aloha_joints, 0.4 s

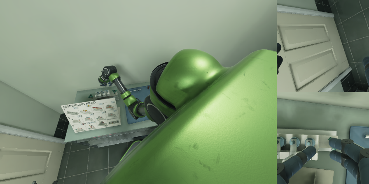R joints 14 21 97 31 -88 107, 653 -319 241, 27 -20 -94, -51 -86 3, 21, tips 0 -20 145, 12 18 146, -12 18 146. L joints 36 -13 114 2 -96 -20, 427 422 110, 68 18 -71, -68 -18 -71, 126, tips 0 75 145, 12 -74 147, -12 -74 147. Torso joints 744. Base. Head -52 55. Camera 78 -57 919, 35 -45 -82, -79 -61 0
[0.623, -0.226, 1.982, 0.033, -1.672, -0.356, 1.00, 0.000, 0.075, 0.145, 0.012, -0.074, 0.147, -0.012, -0.074, 0.147, 0.238, 0.361, 1.696, 0.545, -1.544, 1.866, 0.16, 0.000, -0.020, 0.145, 0.012, 0.018, 0.146, -0.012, 0.018, 0.146, 0.744, 0.000, 0.000, 0.000, -0.909, 0.959]

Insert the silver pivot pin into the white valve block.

[0.623, -0.226, 1.983, 0.033, -1.672, -0.356, 1.00, 0.000, 0.075, 0.145, 0.012, -0.074, 0.147, -0.012, -0.074, 0.147, 0.286, 0.315, 1.719, 0.457, -1.676, 1.537, 0.17, 0.000, -0.020, 0.145, 0.012, 0.018, 0.146, -0.012, 0.018, 0.146, 0.744, 0.000, 0.000, 0.000, -0.907, 0.959]
